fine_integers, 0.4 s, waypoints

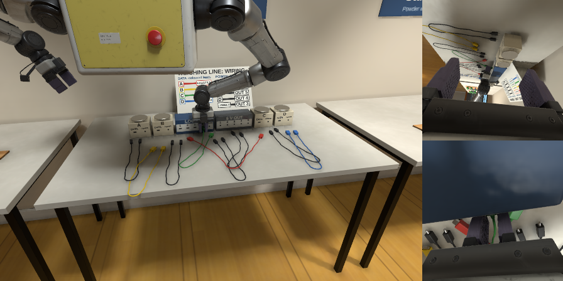R 346 -142 781, 10 2 -99, 18 -98 0, 17. L 224 384 1030, 8 -46 -88, 99 17 0, 94. Base. Camera -706 -210 1270, 88 3 -47, 2 -100 -2
34557,-14194,78070,-31150,-2769,-1663,1673,22362,38426,102975,17603,20887,-4367,9400,0,0,0

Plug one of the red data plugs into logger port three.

34242,-14177,78185,-31134,-2803,-1664,3173,22272,38410,102936,17603,20891,-4379,9400,1,-2,-3
